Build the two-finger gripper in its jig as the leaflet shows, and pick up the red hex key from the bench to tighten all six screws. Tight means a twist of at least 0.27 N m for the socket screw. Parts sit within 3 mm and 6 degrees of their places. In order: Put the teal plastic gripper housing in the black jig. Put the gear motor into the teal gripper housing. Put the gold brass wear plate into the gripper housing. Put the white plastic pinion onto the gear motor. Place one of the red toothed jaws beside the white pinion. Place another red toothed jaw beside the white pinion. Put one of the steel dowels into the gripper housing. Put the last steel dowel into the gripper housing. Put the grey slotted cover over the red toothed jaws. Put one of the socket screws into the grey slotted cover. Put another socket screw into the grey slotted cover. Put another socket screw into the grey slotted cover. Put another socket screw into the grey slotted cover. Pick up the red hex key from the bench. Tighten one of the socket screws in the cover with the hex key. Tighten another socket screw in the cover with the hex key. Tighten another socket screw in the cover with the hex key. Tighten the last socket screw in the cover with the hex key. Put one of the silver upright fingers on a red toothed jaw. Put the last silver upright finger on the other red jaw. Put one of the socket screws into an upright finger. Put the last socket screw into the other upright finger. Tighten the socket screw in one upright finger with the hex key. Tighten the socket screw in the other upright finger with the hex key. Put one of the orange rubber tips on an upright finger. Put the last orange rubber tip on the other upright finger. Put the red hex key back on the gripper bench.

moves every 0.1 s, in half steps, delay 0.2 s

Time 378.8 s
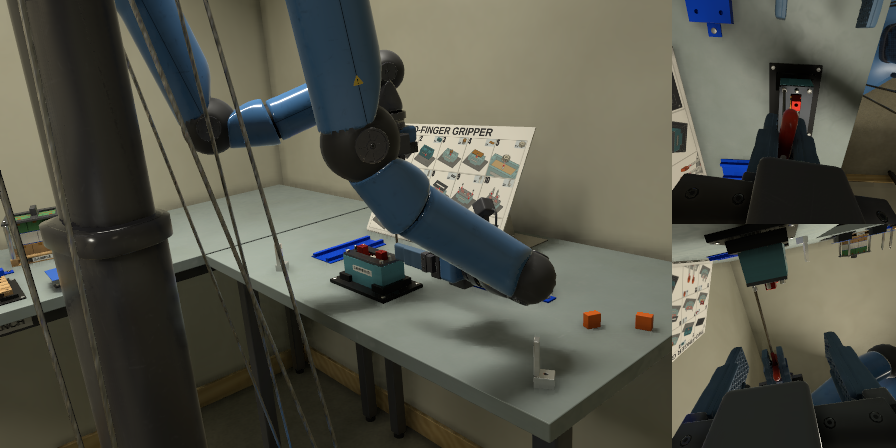C517 R527581486444499583417500444080e505525422 L520565511500600500408500460016e443522497

L499500498500596500500
L499500498500596500500
L500500500500594500500
L500500500500584500500
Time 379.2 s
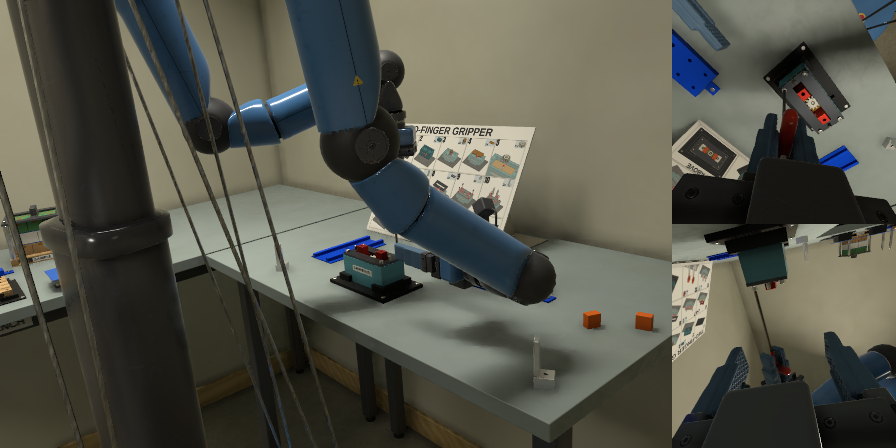C517 R527581486444499583417500444080e505525422 L520566510500600500406500533016e443522497

L500500500500572500500
L500500500500554500500
L500500500500536500500
L498498501500520500500
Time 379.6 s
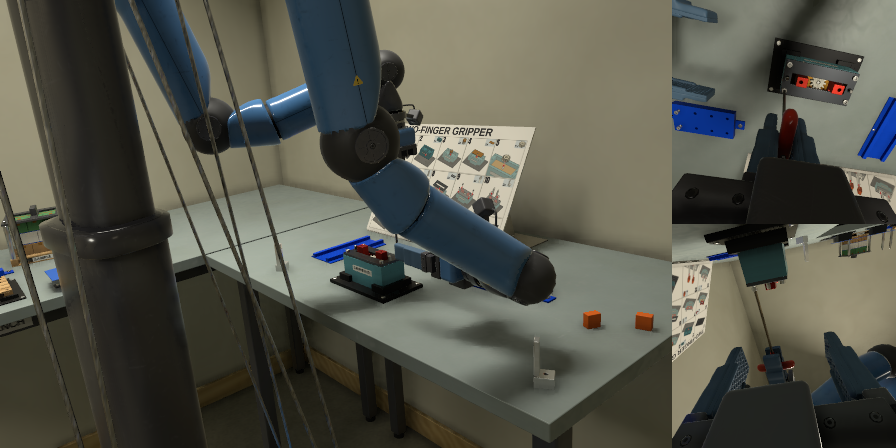C517 R527581486444499583417500444080e505525422 L520566510500600500445500583016e443522497

L498494501
L500492500
L500492500500496500500
L499494498500486500500
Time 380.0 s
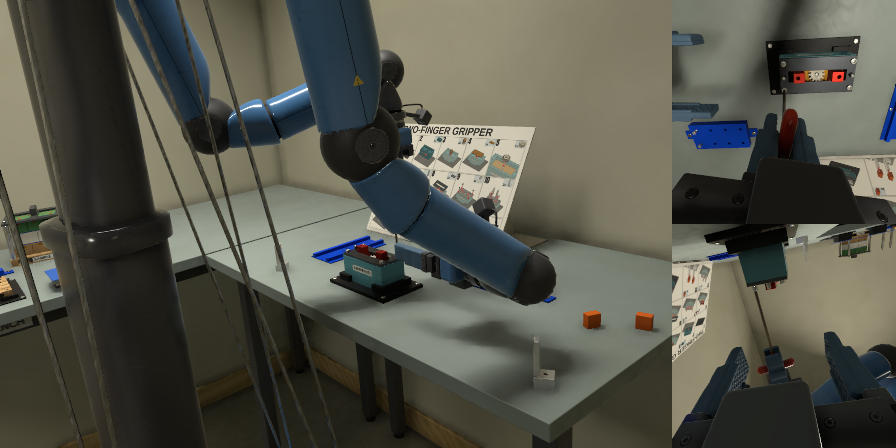C517 R527581486444499583417500444080e505525422 L520565510500600500461501592016e443521497

L499498498500472500500
L500500500500452500500
L500498500500434500500
L500498500500420500500
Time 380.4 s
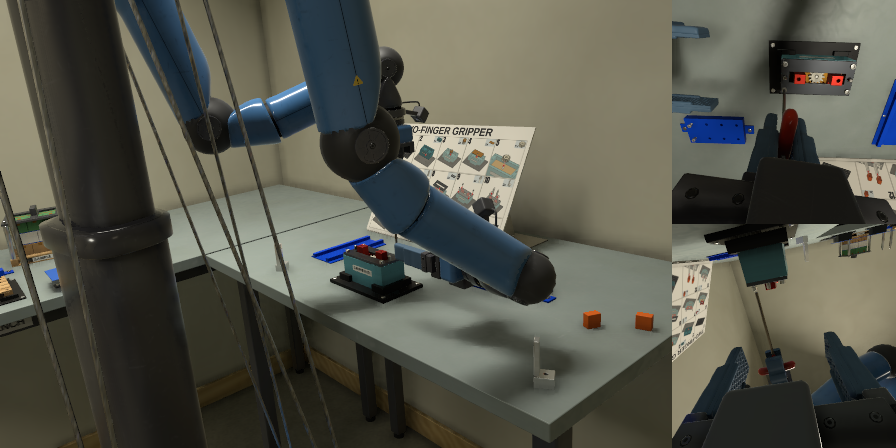C517 R527581486444499583417500444080e505525422 L520564510500600500446500584016e443521497

L500500500500410500500
L500500500500404500500
L500500500500402500500
L500498500500402500500
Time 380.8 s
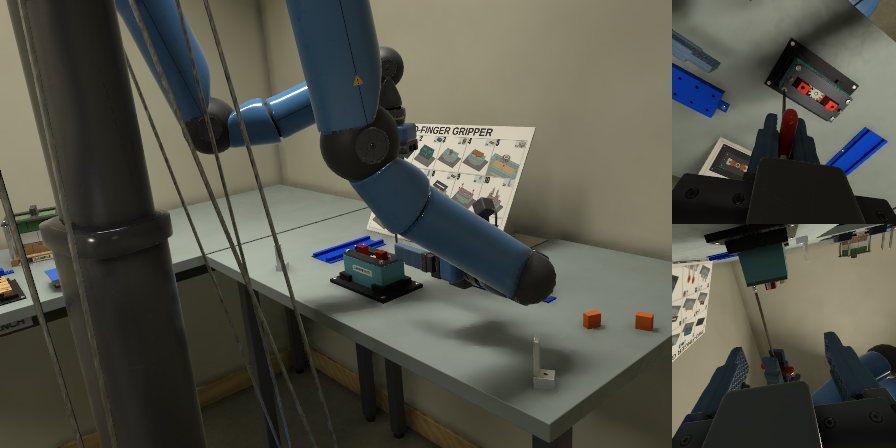C517 R527581486444499583417500444080e505525422 L520564510500600500410501544016e443521497

L500498500498402501500
L500500500498402501500
L500500500500404500500
L500498500500404500500
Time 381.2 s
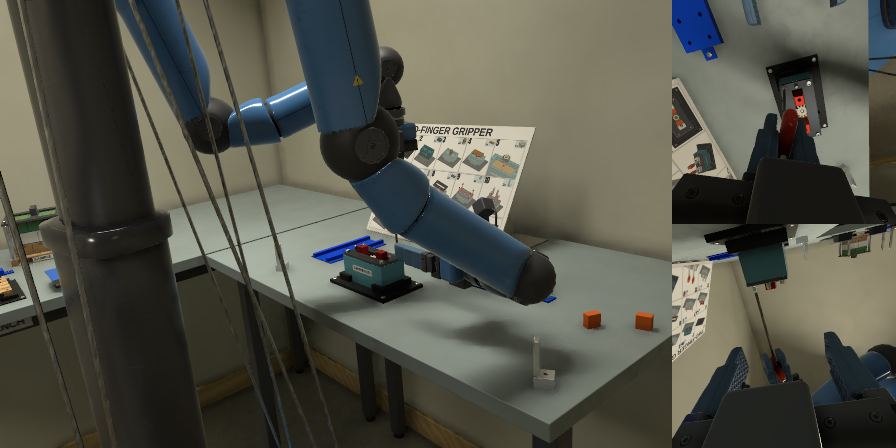C517 R527581486444499583417500444080e505525422 L520564511500600500408500462016e443521497

L499498498500402500500
L500500500500402500500
L500500500500402500500
L500500500500402500500
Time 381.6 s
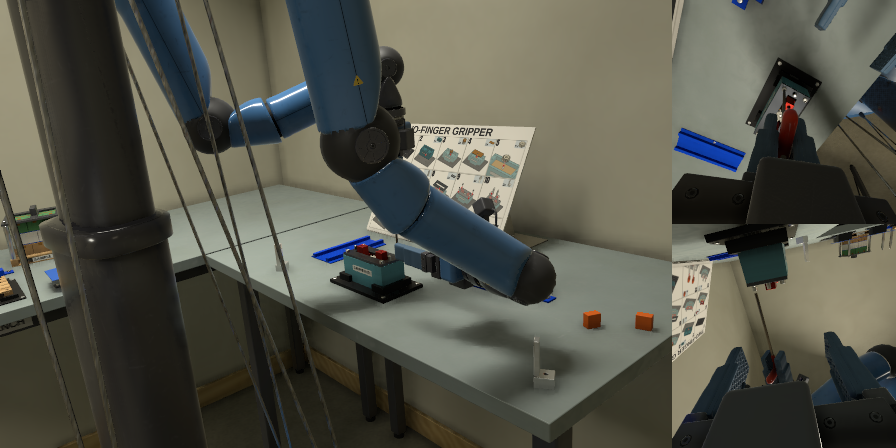C517 R527581486444499583417500444080e505525422 L520564511500600500450500413016e443521497

L500500500500402500500
L500500500498402501500
L500498500497404500500
L500498500500404500500
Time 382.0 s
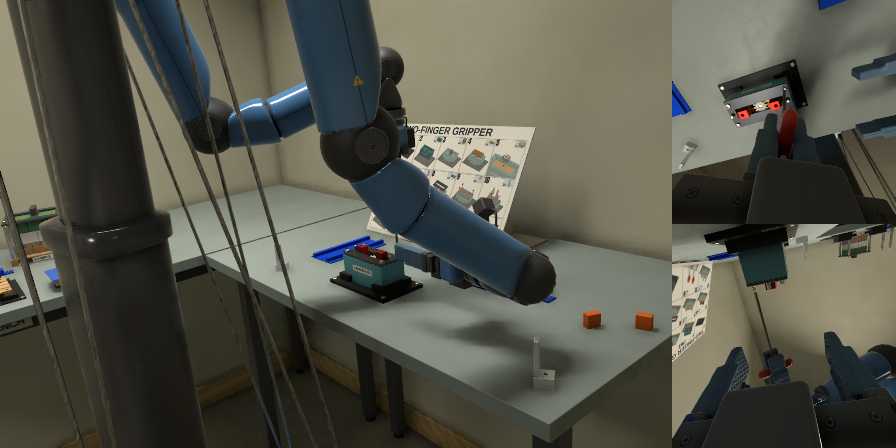C517 R527581486444499583417500444080e505525422 L520564511500600500523500403016e443521497

L499500498500402500500
L499500498500402500500
L498500501500402500500
L500498500500402500500
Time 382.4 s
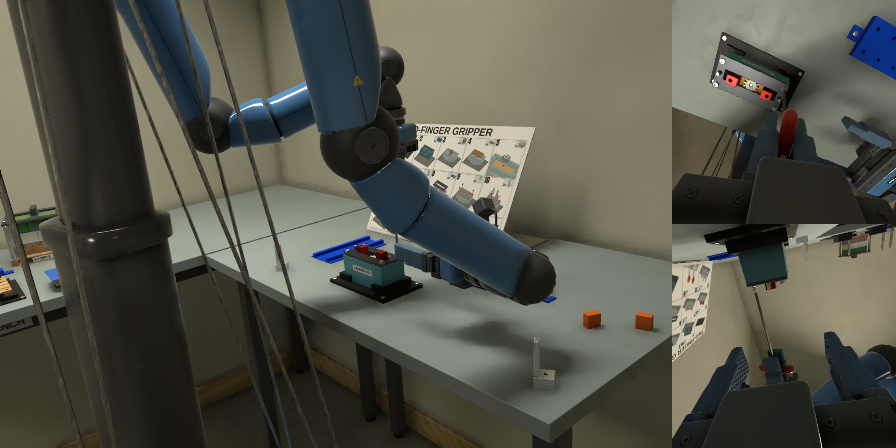C517 R527581486444499583417500444080e505525422 L520564511500600500583500445016e443521497

L500498500500402500500
L500500500500402500500
L500500500500404500500
L500498500500416500500
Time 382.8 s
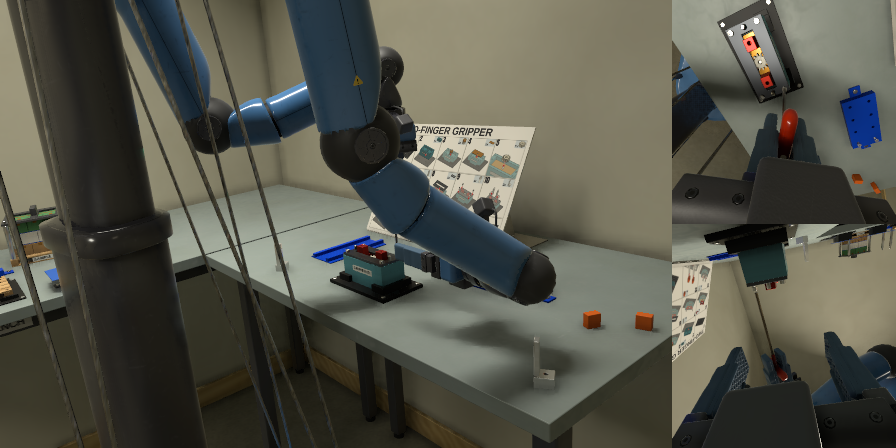C517 R527581486444499583417500444080e505525422 L520564510500600500597500526016e443521497

L500498500500428500500
L500500500500444500500
L500500500500462500500
L500500500500482500500
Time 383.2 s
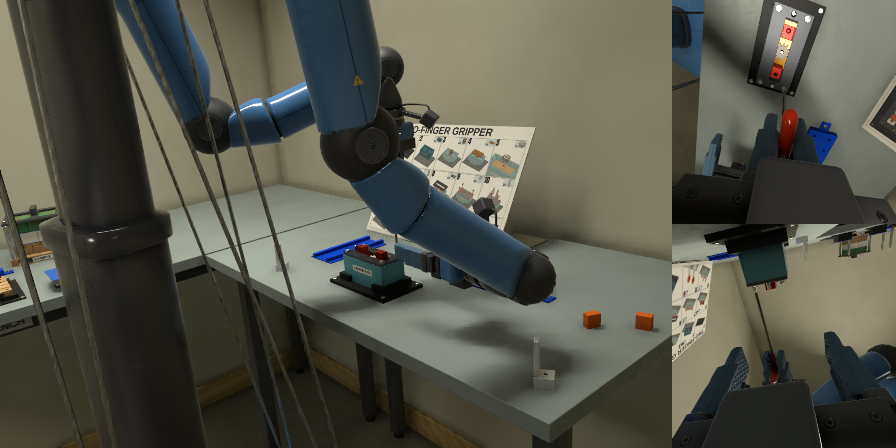C517 R527581486444499583417500444080e505525422 L520564510500600500568500573016e443521497

L500502500
hold
L499500498500500500500
hold
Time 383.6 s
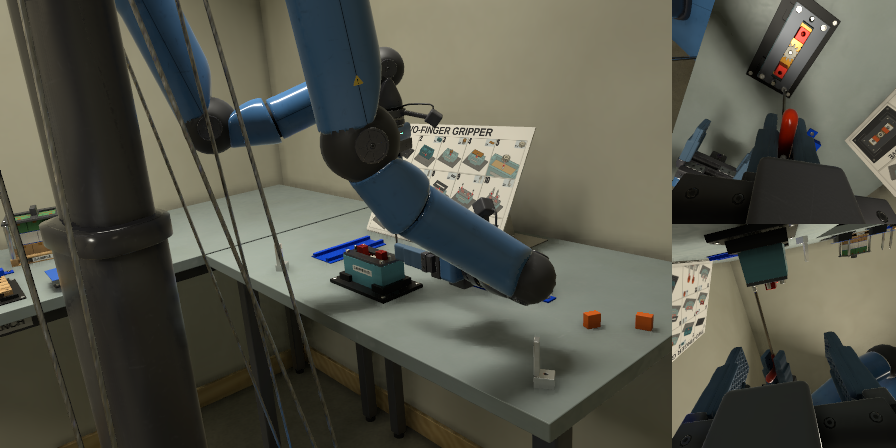C517 R527581486444499583417500444080e505525422 L520564510500600500554500584016e443521497

hold
L500500500
L500502500
L500504500
L500504500
L500504500
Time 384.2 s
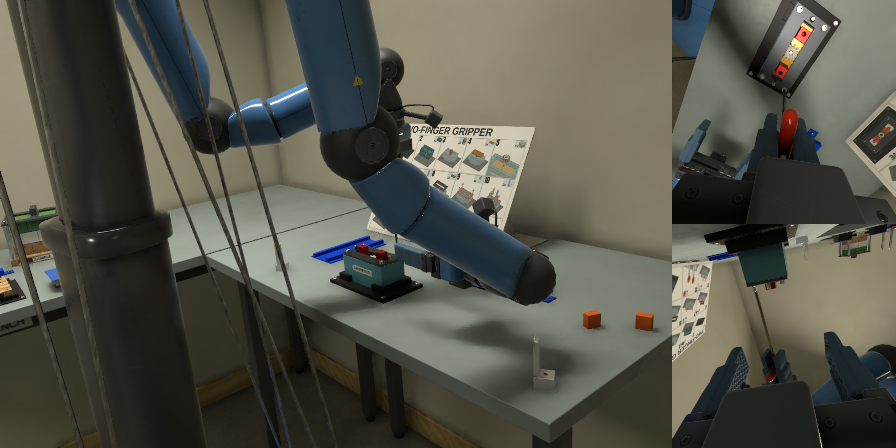C517 R527581486444499583417500444080e505525422 L520565510500600500554500584016e443521497

L500504500500502500500
L500502500500512500500
L498502501500520500500
L498502501500514500500
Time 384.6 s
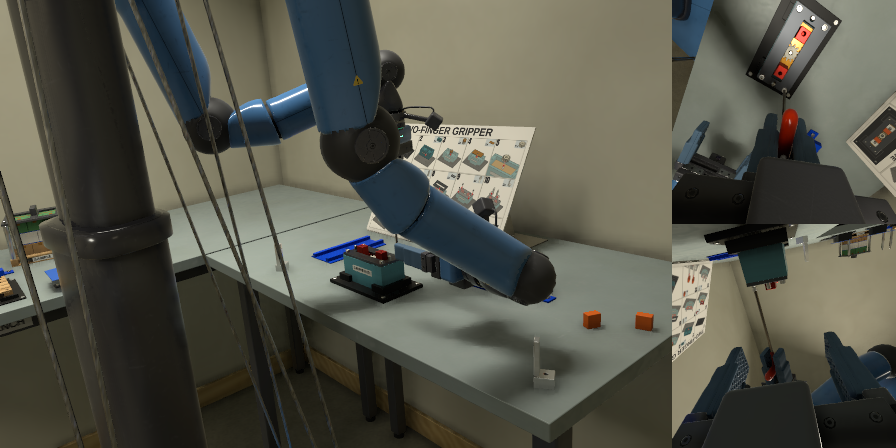C517 R527581486444499583417500444080e505525422 L520566510500600500556500583016e443521497

hold
hold
L500502500500514500500
L500502500500532500500
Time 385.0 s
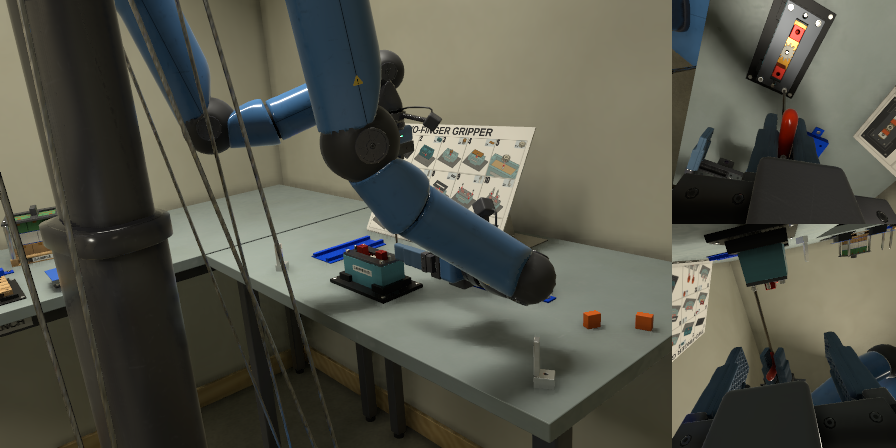C517 R527581486444499583417500444080e505525422 L520566510500600500562500578016e443522497

L500502500500552500500
L500502500500568500500
L500502500500586500500
L500502500500598500500
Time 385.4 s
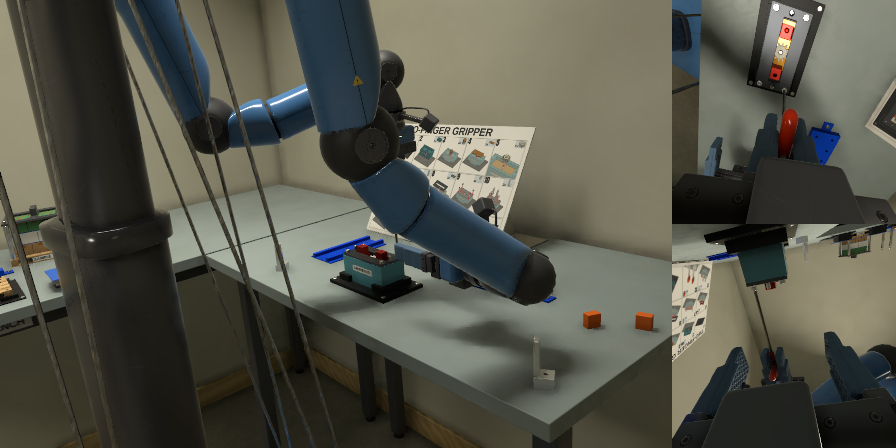C517 R527581486444499583417500444080e505525422 L520566510500600500579500562016e443521497

L500502500500602500500
L500502500502604499500
L500502500500604497500
L500502500500604500500
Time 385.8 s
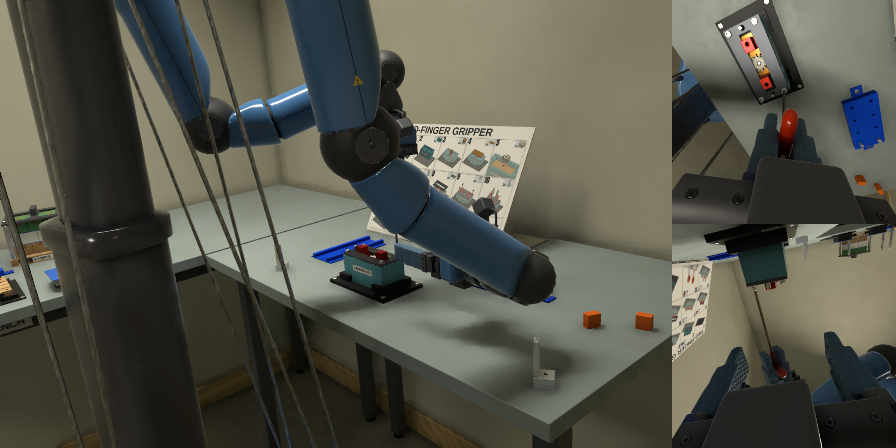C517 R527581486444499583417500444080e505525422 L520566510500600500599500486016e443521497

L500502500500604500500
L500502500500604500500
L500500500500604500500
L500500500500604500500
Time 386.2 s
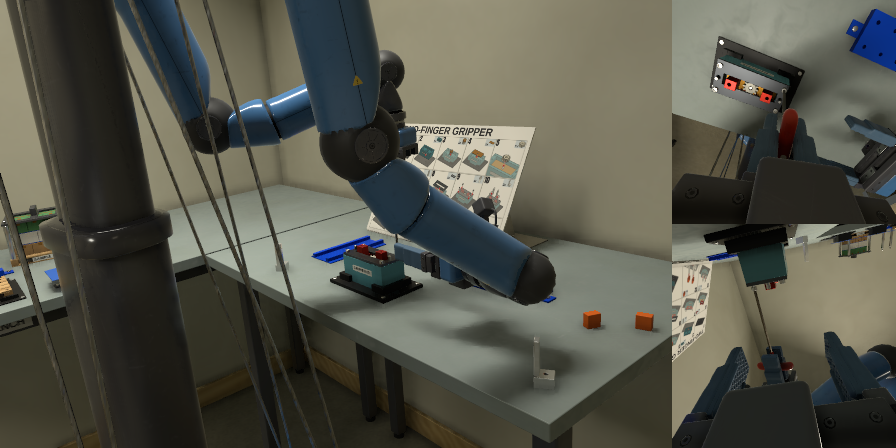C517 R527581486444499583417500444080e505525422 L520566511500600500559500419016e443521497

L498500501500602500500
L498500501502602499500
L500500500502604499500
L500500500500604500500
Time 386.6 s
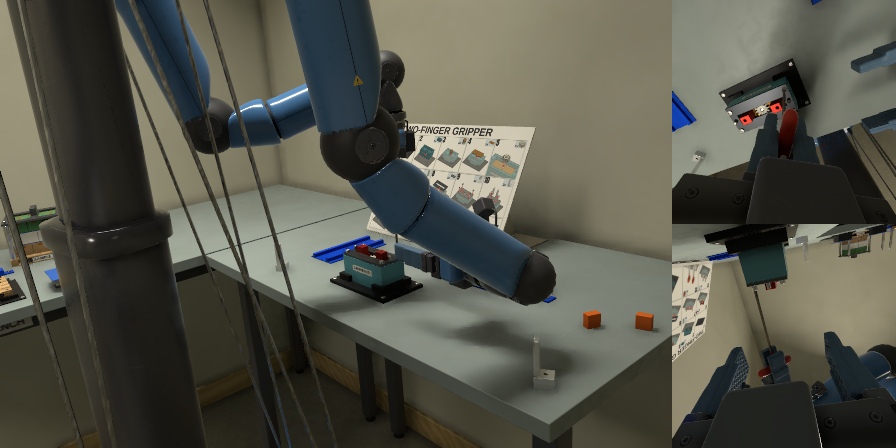C517 R527581486444499583417500444080e505525422 L520566511500600500484500401016e442522497

L500500500500602500500
L500502500500602500500
L500500500500604500500
L499500498502602499500
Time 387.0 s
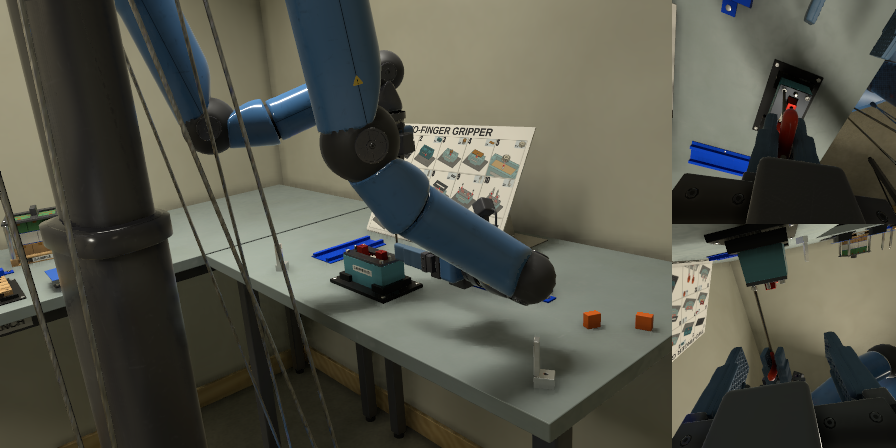C517 R527581486444499583417500444080e505525422 L520566511500600500424500435016e442522497

L499500498502602499500
L500500500500604500500
L500500500500604500500
L500500500500600500500
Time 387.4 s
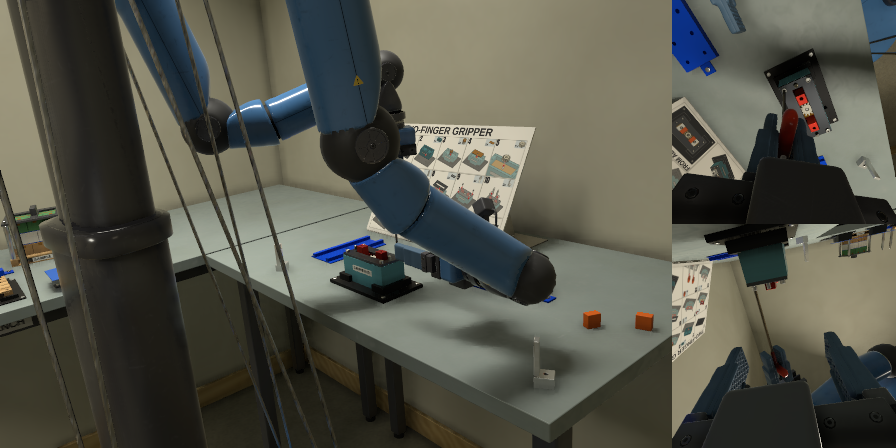C517 R527581486444499583417500444080e505525422 L520566510501600500400501508016e442522497

L500500500500590500500
L500500500500578500500
L499500498500558500500
L499500498500538500500
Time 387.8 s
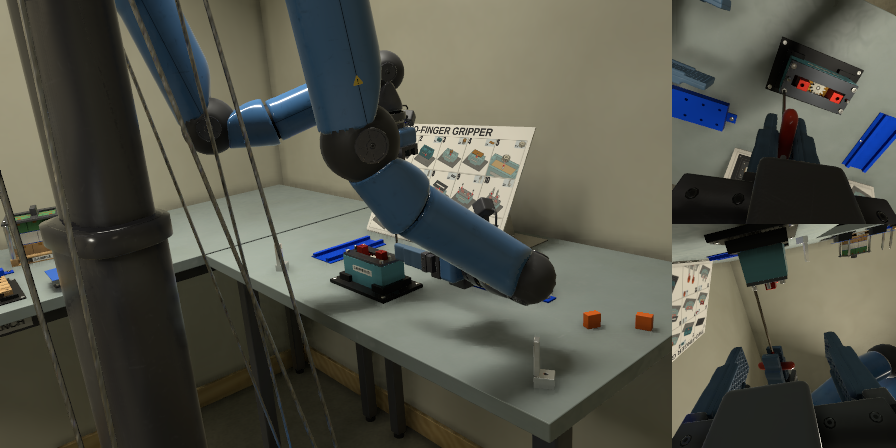C517 R527581486444499583417500444080e505525422 L520566510500600500433500574016e442522497

L500498500500520500500
L500494500
L500492500
L500492500500498500500
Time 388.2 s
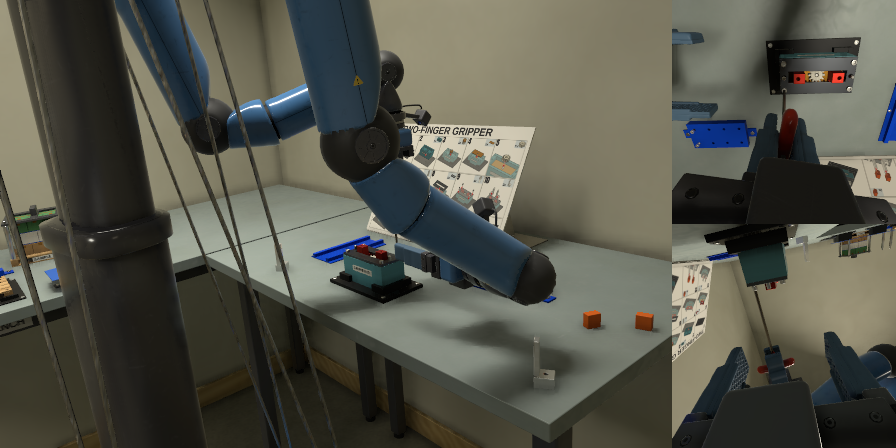C517 R527581486444499583417500444080e505525422 L520566510501600500460500592016e442522497

L500494500500486500500
L500496500500472500500
L500498500500452500500
L500500500500436500500
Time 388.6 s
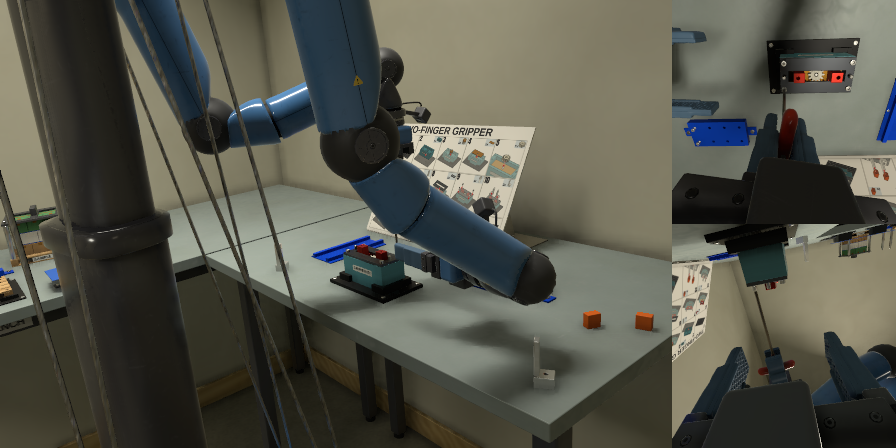C517 R527581486444499583417500444080e505525422 L520564510501600500453500588016e443521497

L500500500500420500500
L499500498500408500500
L499500498498404501500
L500498500498404501500
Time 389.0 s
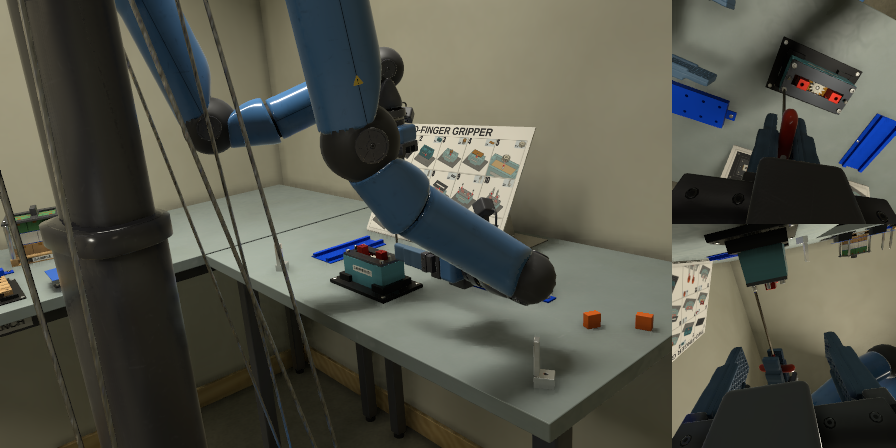C517 R527581486444499583417500444080e505525422 L520564510501600500415500552016e443522497

L500498500500402500500
L500500500500402500500
L500500500500402500500
L500498500500402500500
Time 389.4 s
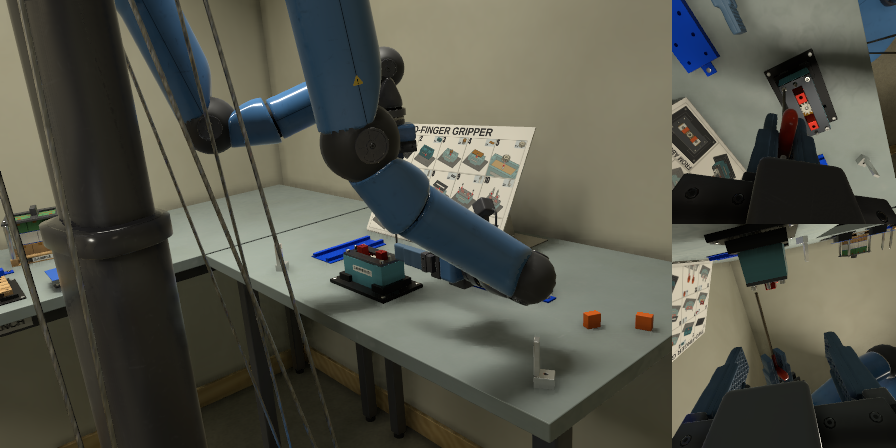C517 R527581486444499583417500444080e505525422 L520564510500600500401500489016e443521497

L500498500500402500500
L499500498500402500500
L499500498500404500500
L500498500498404501500
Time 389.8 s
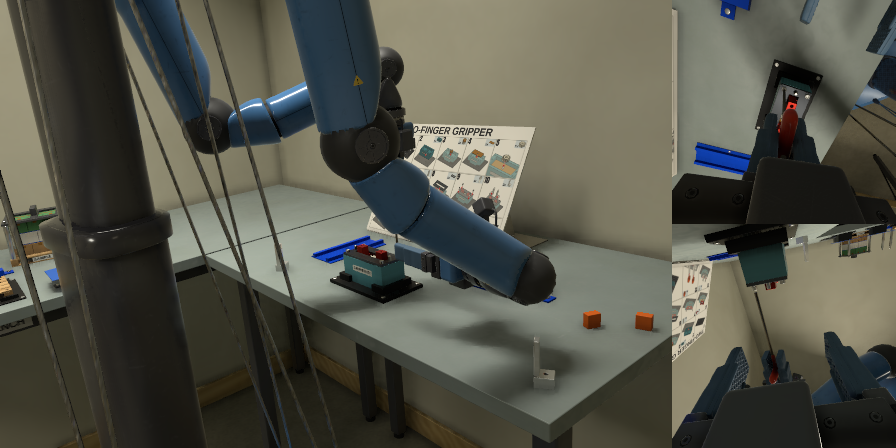C517 R527581486444499583417500444080e505525422 L520564511500600500435500424016e443521497

L500498500498402501500
L500500500500402500500
L500500500500402500500
L500500500500402500500
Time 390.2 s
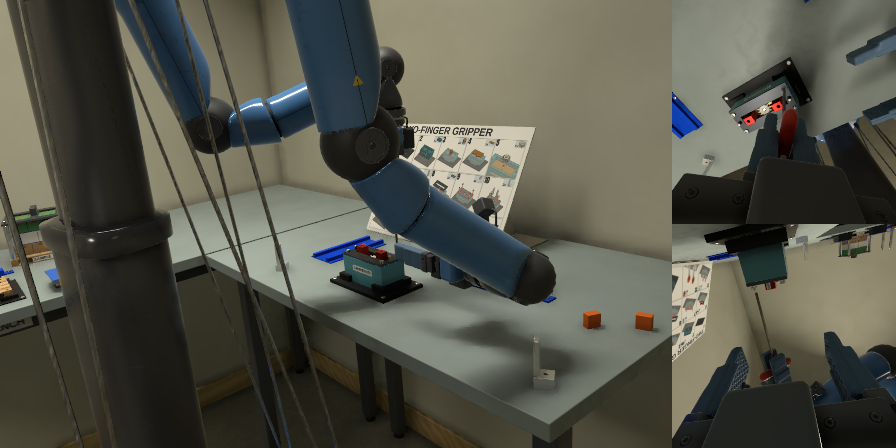C517 R527581486444499583417500444080e505525422 L520564511500600500504500400016e443521497

L500500500500402500500
L500500500500402500500
L500498500500404500500
L500498500500404500500
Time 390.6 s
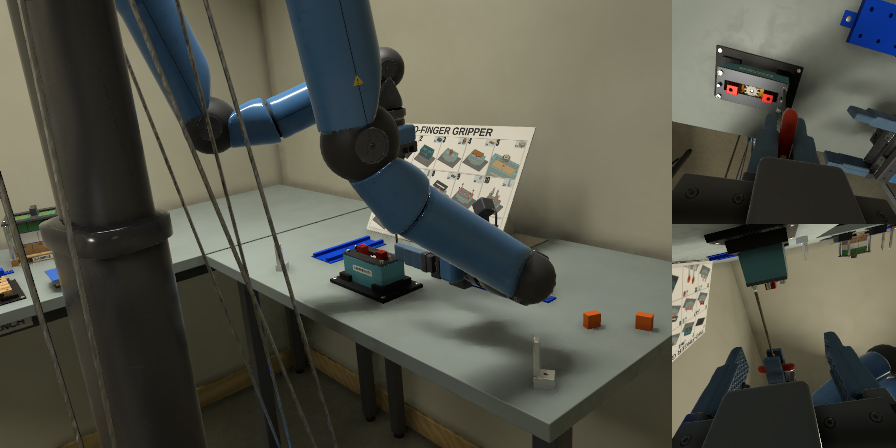C517 R527581486444499583417500444080e505525422 L520564510500600500572500430016e443521497

L500500500500402500500
L500500500500402500500
L500500500499402498500
L499498498499404498500
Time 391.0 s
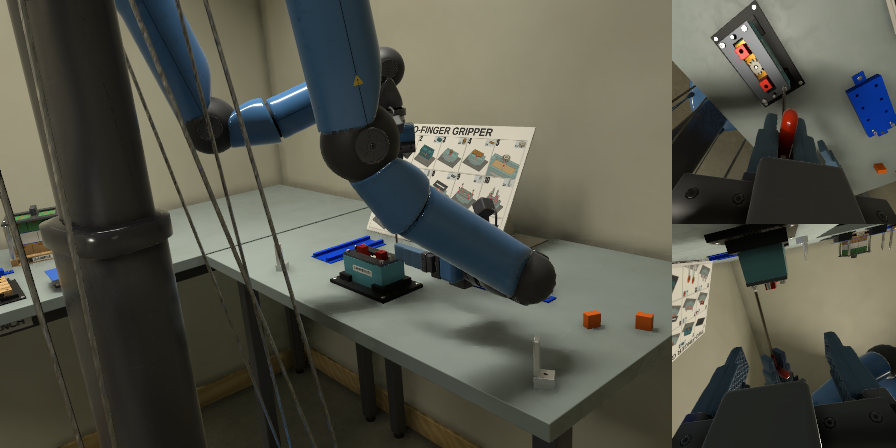C517 R527581486444499583417500444080e505525422 L520564510500600500600500507016e443521497

L499498498500414500500
L500500500500428500500
L500500500500446500500
L498500501500462500500
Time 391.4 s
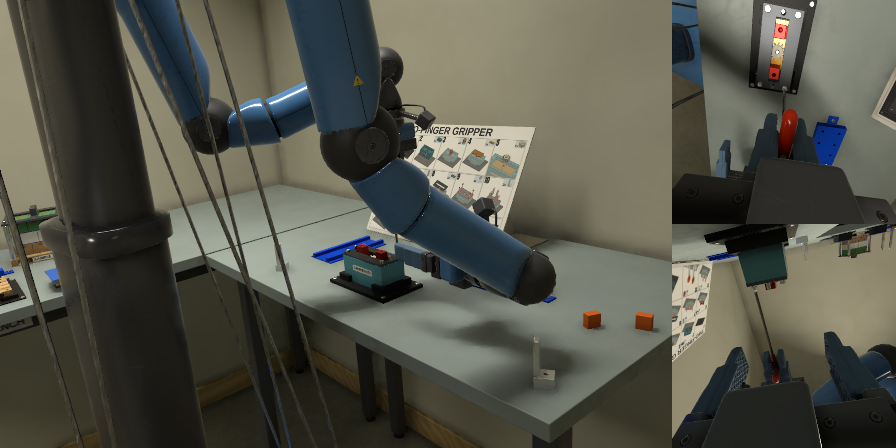C517 R527581486444499583417500444080e505525422 L520564510501600499577500564016e443522497

L500500500500480500500
L500502500
hold
hold
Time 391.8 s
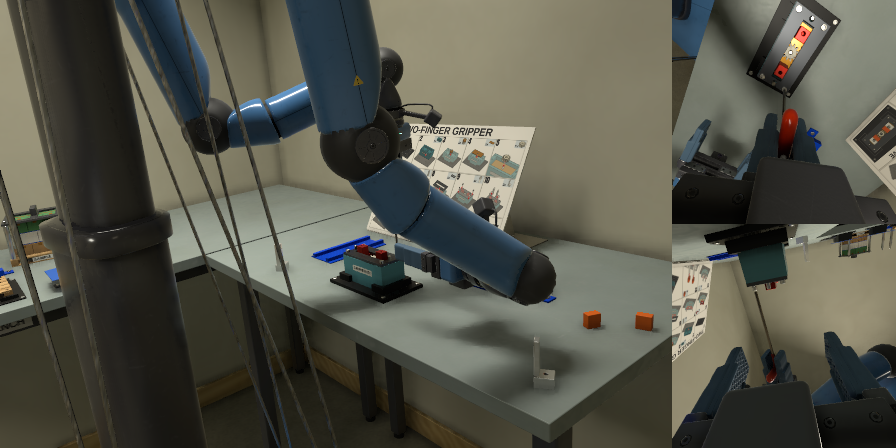C517 R527581486444499583417500444080e505525422 L520564510501600500554500584016e442522497

hold
L499500498
L499502498
L500502500
L500504500
hold
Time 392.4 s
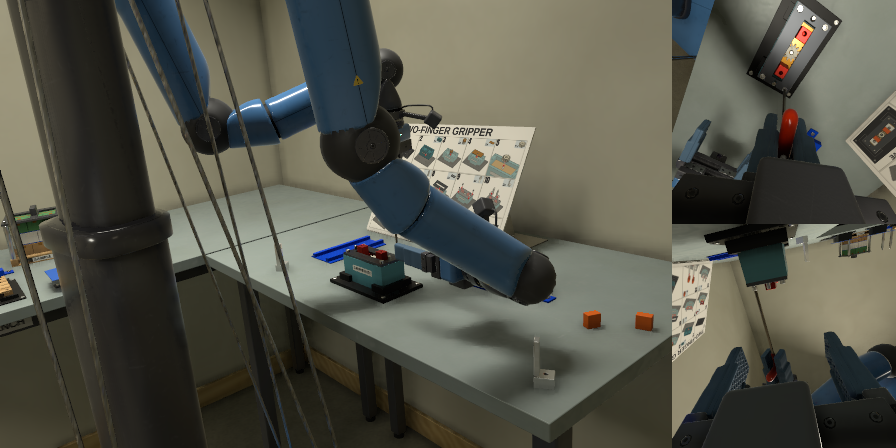C517 R527581486444499583417500444080e505525422 L520565510501600500554500584016e442522497

L500506500500502500500
L500508500500512500500
L500508500500520500500
L498508501500514500500
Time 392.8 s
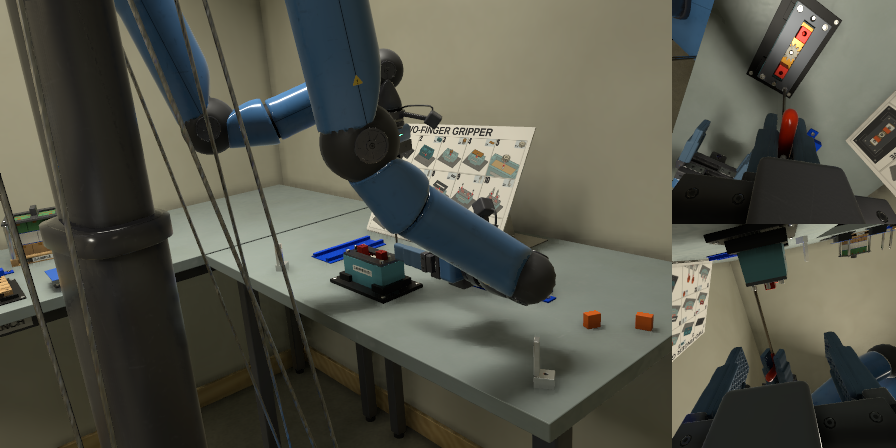C517 R527581486444499583417500444080e505525422 L520565510501600500555500584016e442522497

hold
hold
hold
L498504501
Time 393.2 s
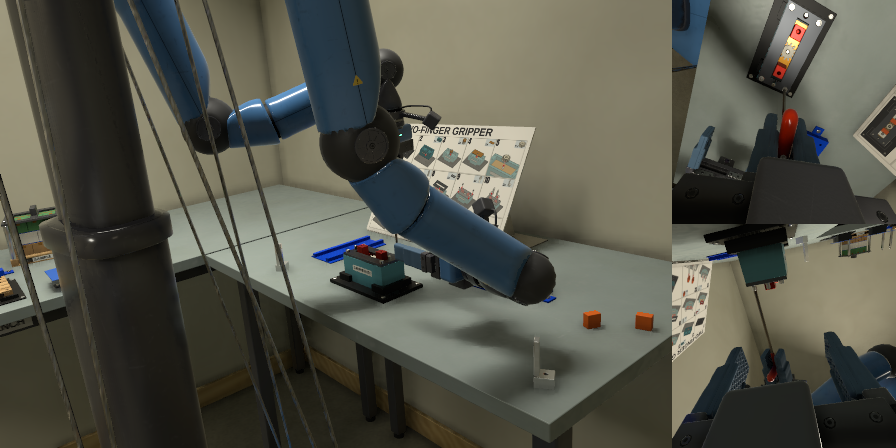C517 R527581486444499583417500444080e505525422 L520565510501600499562500578016e442522497

L500502503500498500500
L500498503500496500500
L498496501501494502500
L500496500
hold
L500500500
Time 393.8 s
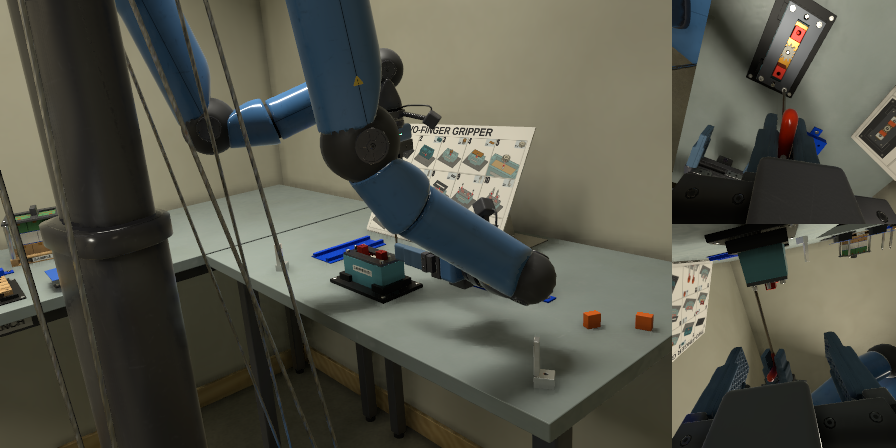C517 R527581486444499583417500444080e505525422 L520565511500600500560500580016e443522497

hold
hold
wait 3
L500500497
hold
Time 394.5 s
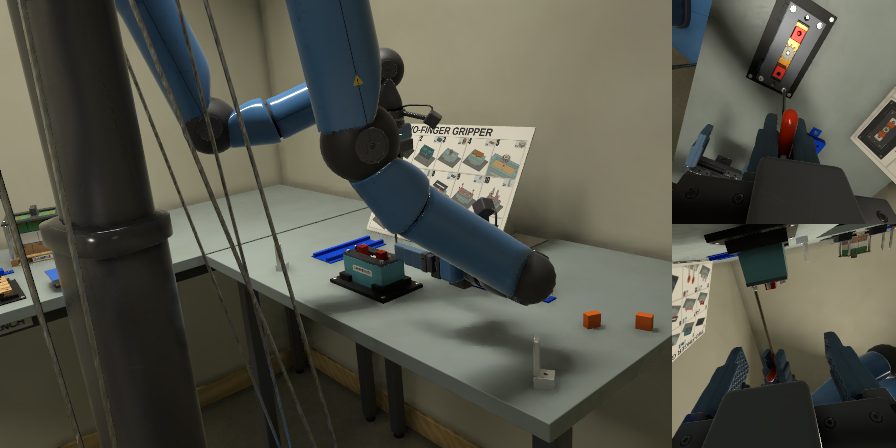C517 R527581486444499583417500444080e505525422 L520565511500600500560500580016e443521497

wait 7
L501500502
hold
hold
hold
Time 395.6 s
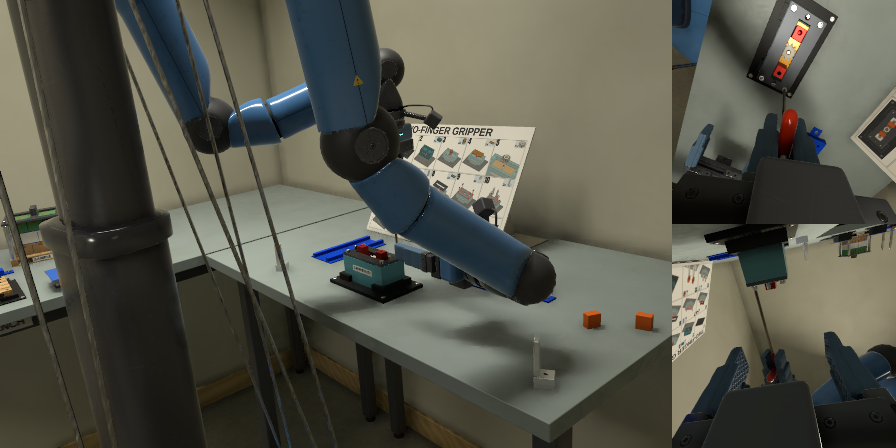C517 R527581486444499583417500444080e505525422 L520565510500600500560500580016e443521497

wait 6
L499500498
hold
L500502500
L500504500
L500504500
L500504500500502500500
L500502500500512500500
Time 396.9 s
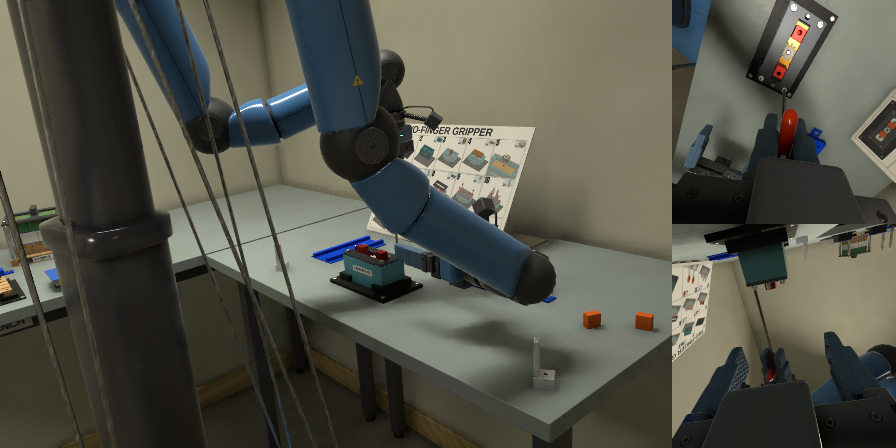C517 R527581486444499583417500444080e505525422 L520565510500600500560500580016e443521497

L500502500500520500500
L500502500500514500500
hold
hold
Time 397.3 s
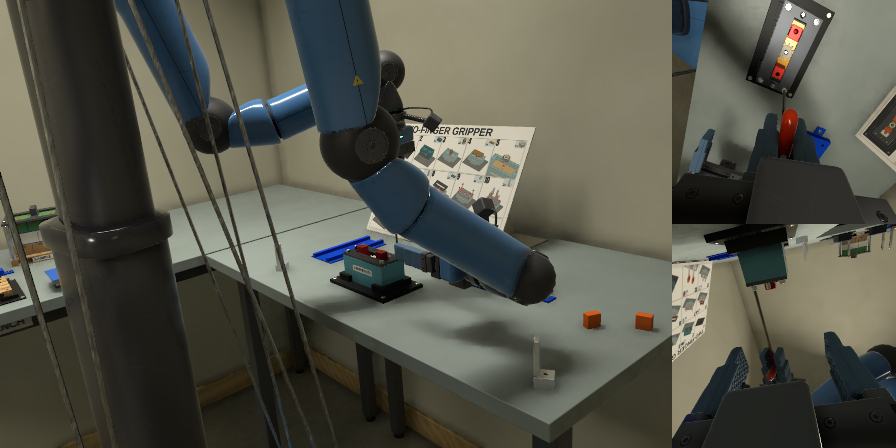C517 R527581486444499583417500444080e505525422 L520566510500600500567500574016e443521497

L500502500499516498500
L500502500499532498500
L500502500500550500500
L502502499500568500500
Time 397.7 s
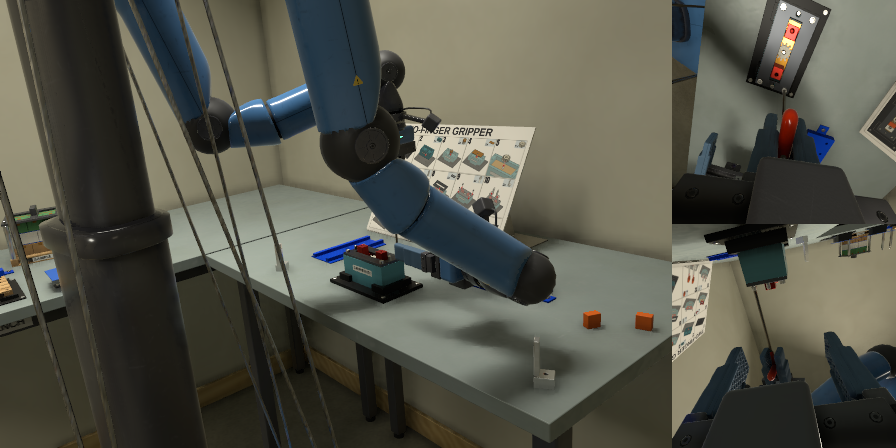C517 R527581486444499583417500444080e505525422 L520566510500600500571500570016e443521497

L500502500500584500500
L500502500499596498500
L500502500499602498500
L499502498502604499500
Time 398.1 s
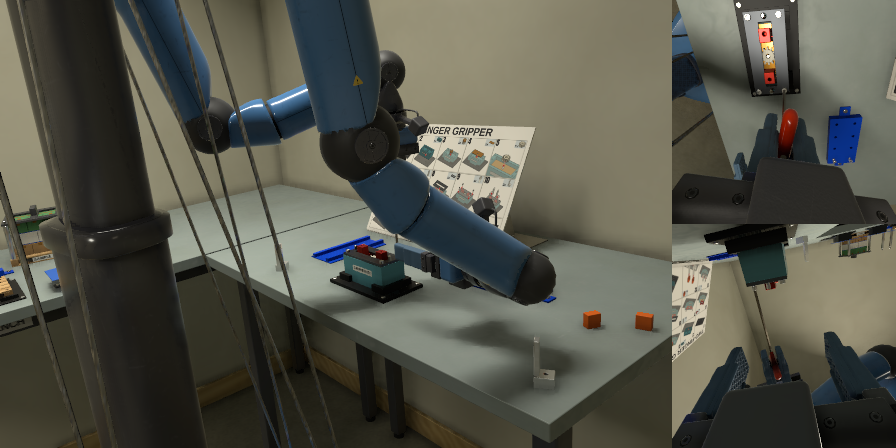C517 R527581486444499583417500444080e505525422 L520566510500600500598500519016e443521497

L500500500502602499500
L500500500500602500500
L500502500500602500500
L500502500500602500500
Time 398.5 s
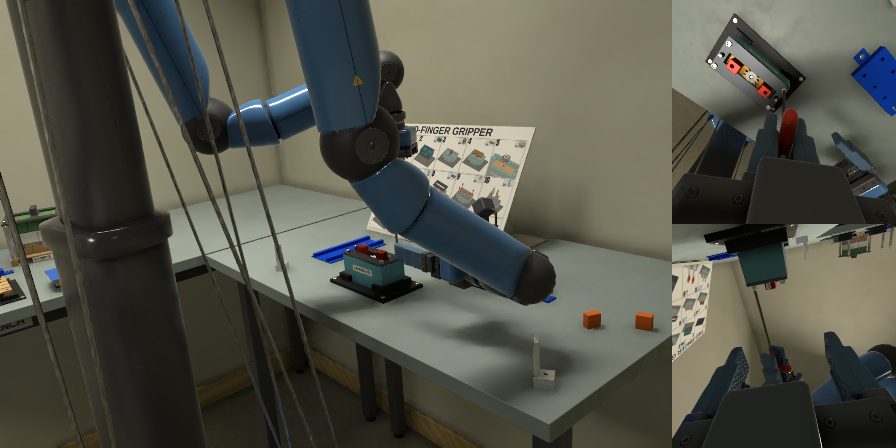C517 R527581486444499583417500444080e505525422 L520566510500600500588500452016e442522497

L500502500500602500500
L500502500500602500500
L502502499500602500500
L502500499500602500500
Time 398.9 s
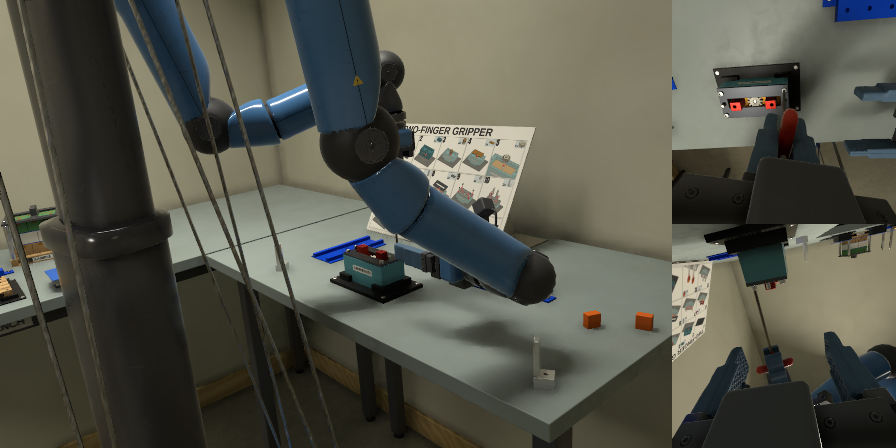C517 R527581486444499583417500444080e505525422 L520566511500600500519500402016e443521497

L500500500499602498500
L500500500499602498500
L500500500500602497500
L500500500500600497500
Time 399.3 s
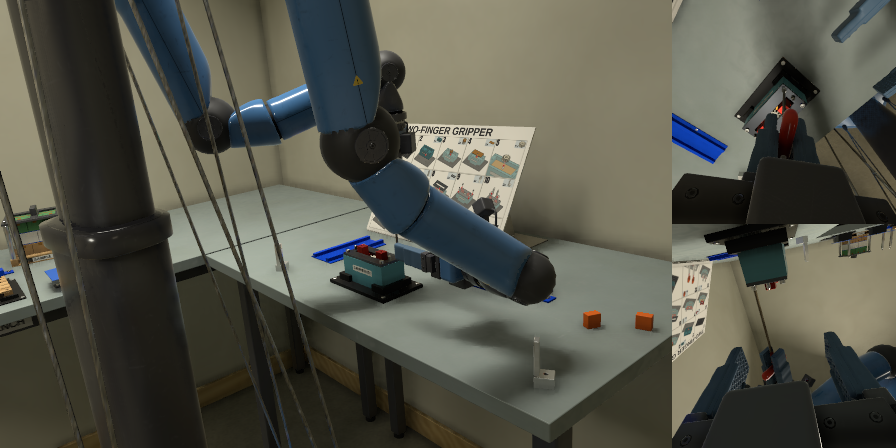C517 R527581486444499583417500444080e505525422 L520566511500600500452500412016e443521497

L502500499500600500500
L502500499500602500500
L500500500499602498500
L500500500499602498500
